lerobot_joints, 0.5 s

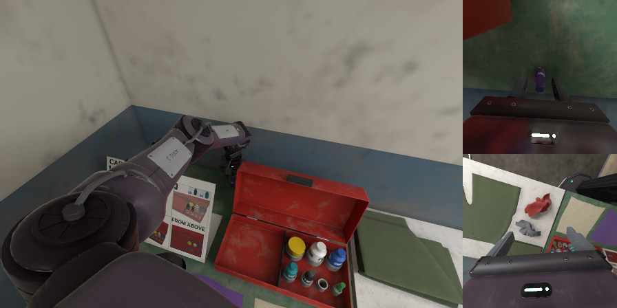R joints 15 131 -3 134 -69 37 90, 319 -352 412, 0 0 -100, -71 71 0, 110. L joints 74 34 -123 32 -54 26 125, 562 463 50, -1 0 -100, -42 91 0, 50. Torso joints 855. Base. Head 43 43. Camera 116 57 771, 53 50 -68, 68 -73 0
{"right_j1.pos": 15.2, "right_j2.pos": 130.6, "right_j3.pos": -2.9, "right_j4.pos": 134.2, "right_j5.pos": -69.3, "right_j6.pos": 37.4, "right_j7.pos": 89.5, "right_grip.pos": 100, "left_j1.pos": 73.7, "left_j2.pos": 34.4, "left_j3.pos": -122.6, "left_j4.pos": 31.7, "left_j5.pos": -53.6, "left_j6.pos": 25.9, "left_j7.pos": 124.8, "left_grip.pos": 45, "t1.pos": 854.6, "forward.pos": 0.0, "left.pos": 0.0, "turn_left.pos": 0.0, "pan.pos": 42.9, "tilt.pos": 43.0}

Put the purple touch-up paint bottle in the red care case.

{"right_j1.pos": 15.2, "right_j2.pos": 130.6, "right_j3.pos": -2.8, "right_j4.pos": 134.2, "right_j5.pos": -69.3, "right_j6.pos": 37.4, "right_j7.pos": 89.5, "right_grip.pos": 100, "left_j1.pos": 73.5, "left_j2.pos": 34.9, "left_j3.pos": -121.9, "left_j4.pos": 32.9, "left_j5.pos": -53.1, "left_j6.pos": 24.3, "left_j7.pos": 125.2, "left_grip.pos": 48, "t1.pos": 854.6, "forward.pos": 0.0, "left.pos": 0.0, "turn_left.pos": 0.0, "pan.pos": 42.9, "tilt.pos": 43.1}
